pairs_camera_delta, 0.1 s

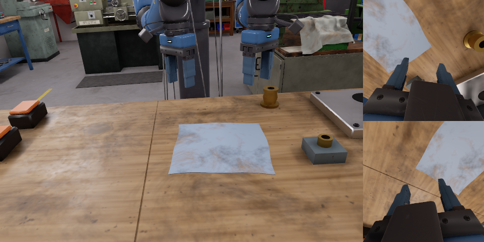R -2 -113 771, 8 90 42, 64 28 -72, 62. L 201 -117 748, 4 90 43, 77 -30 57, 62. Camera 402, -6 -89 -46

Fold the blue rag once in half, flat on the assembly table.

R: position x=+0 y=+2 z=+1 rotation rx=+0.0 ry=+0.2 rz=+0.0 | L: position x=+0 y=+3 z=+1 rotation rx=+0.0 ry=-0.2 rz=-0.2
